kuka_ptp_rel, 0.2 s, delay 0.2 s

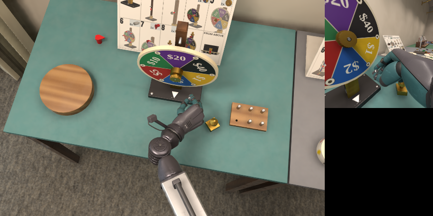R joints -19 76 116 101 59 -38, 776 65 131, 76 -13 -64, 16 -91 38, 2, tips 15 38 122, 24 59 122, 6 51 122, -8 29 67, -17 30 59. Torso joints 703. Base. Camera 422 194 1131, 32 -3 -95, -11 -99 0

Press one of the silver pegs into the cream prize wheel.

PTP_REL {A1 -2.20, A2 -1.77, A3 21.3, A4 -5.66, A5 4.49, A6 10.41}
GRIP(0.0)
